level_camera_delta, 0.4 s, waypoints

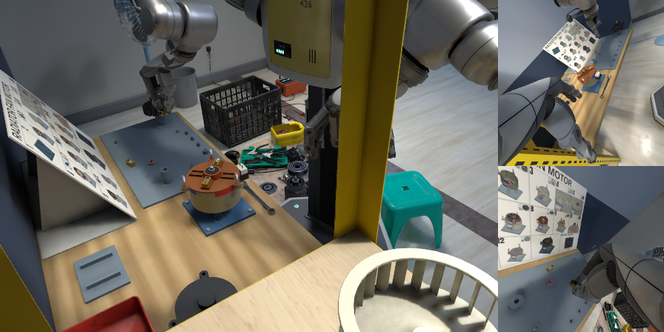R -239 404 866, -6 100 4, -86 -7 51, 1, tips 16 37 135, 17 60 136, 7 49 68, -12 46 60. L 139 366 566, 0 100 0, 99 0 -15, 104, tips 9 10 133, 26 -112 134, 7 -112 135, -11 -43 71. Base. Camera 553, -5 56 82, 100 8 0

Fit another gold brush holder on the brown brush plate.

R511498475500466500499t500512496i502488496m500500500 L500500500500500500499t500500501i500500500m500499500r500500500 B500500500
